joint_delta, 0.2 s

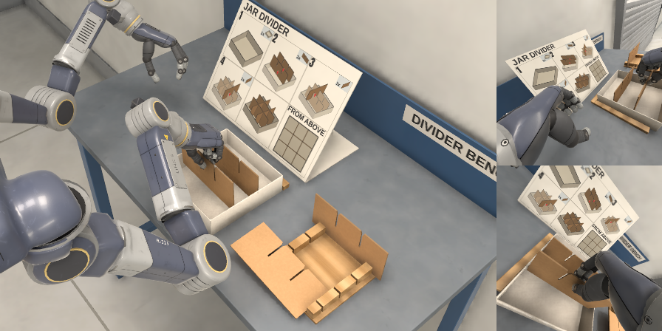R joints 10 48 -64 98 7 -100 57, 510 -22 107, 6 -8 -100, 100 -7 7, 0, tips 15 39 125, 24 53 126, 6 53 126, -10 43 57, -22 41 52. L joints 19 56 5 58 46 -102 -34, 601 234 162, -17 -41 -89, -82 57 -11, 41, tips 15 -19 124, 21 -75 125, 4 -75 125, -12 -76 122, -27 -78 109. Torso joints 606. Base. Camera -67 -786 1074, 47 51 -72, 74 -68 0

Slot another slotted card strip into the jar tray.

R504492495499494507501500t501508498i499497499m500496498r500500500l501499500 Lt499500500i500499500m500500500r500500500l500500500 B500500500
